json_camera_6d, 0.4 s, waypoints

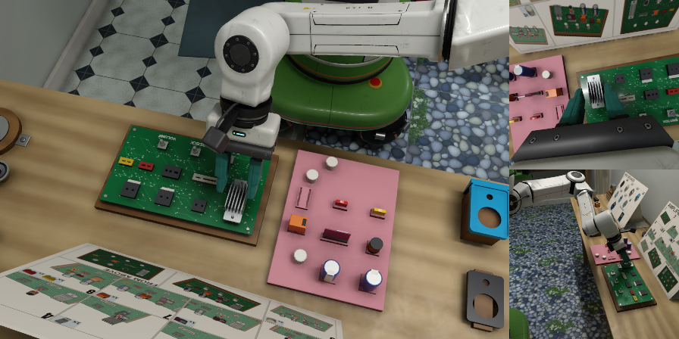R -26 22 700, -10 79 61, -97 -21 12, 37. Camera 1499, -1 -46 -89
{"arm": {"position": [-0.026, 0.022, 0.700], "rotation": [-0.221, 0.576, -0.787, -0.970, -0.214, 0.116], "gripper": 0.037}}

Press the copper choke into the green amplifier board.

{"arm": {"position": [-0.021, 0.022, 0.694], "rotation": [-0.221, 0.579, -0.785, -0.970, -0.213, 0.116], "gripper": 0.034}}
